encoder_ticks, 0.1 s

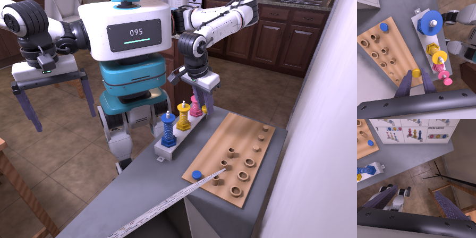R joints -27 127 40 111 -57 85 -140, 393 -299 247, 0 0 -100, 0 -100 0, 128. L joints 107 21 -102 94 103 -102 -5, 436 136 165, -6 30 -95, -97 -25 -1, 30. Torso joints 379. Base. Camera 960 -245 626, -69 36 -62, 46 89 0
1739,3495,2503,3308,1398,3012,461,128,3269,2286,892,3118,3225,891,1991,30,379,0,0,2048

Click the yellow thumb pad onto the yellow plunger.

1738,3495,2503,3309,1397,3011,461,128,3323,2251,892,3165,3305,899,2065,0,380,0,0,2048
